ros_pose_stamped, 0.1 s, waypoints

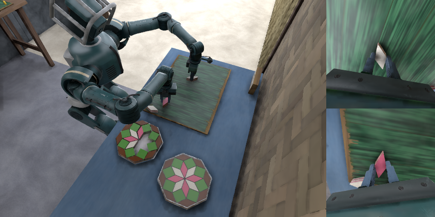R 420 -73 41, 0 0 -100, 99 14 0, 28. L 549 146 41, 0 0 -100, -11 -99 0, 28. Base. Camera 544 -763 902, -12 59 -80, 98 19 0
right_pose: {position: {x: 0.4199, y: -0.0731, z: 0.0409}, orientation: {x: 0.656, y: 0.755, z: 0.001, w: 0.001}}
right_gripper: {position: 0.0278}
left_pose: {position: {x: 0.5487, y: 0.1460, z: 0.0406}, orientation: {x: -0.998, y: 0.057, z: -0.001, w: 0.001}}
left_gripper: {position: 0.0278}
base: {forward: 0.0000, left: 0.0000, turn_left: 0.000}

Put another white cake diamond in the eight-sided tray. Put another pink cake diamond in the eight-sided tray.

right_pose: {position: {x: 0.4199, y: -0.0731, z: 0.0539}, orientation: {x: 0.656, y: 0.755, z: 0.001, w: 0.000}}
right_gripper: {position: 0.0220}
left_pose: {position: {x: 0.5487, y: 0.1460, z: 0.0536}, orientation: {x: -0.999, y: 0.053, z: 0.000, w: 0.003}}
left_gripper: {position: 0.0220}
